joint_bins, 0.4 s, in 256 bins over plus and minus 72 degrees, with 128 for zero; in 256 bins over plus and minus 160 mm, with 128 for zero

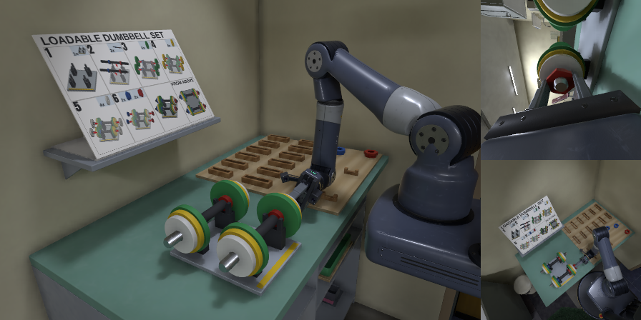R joints 21 73 103 69 90 -107, 361 96 85, 1 100 -1, 34 -1 -94, 46. Torso joints 551. Base. Camera 28 791 517, 53 -76 -37, -83 -56 -3

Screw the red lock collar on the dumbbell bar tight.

128 128 128 129 128 207 84 128 128 128 128
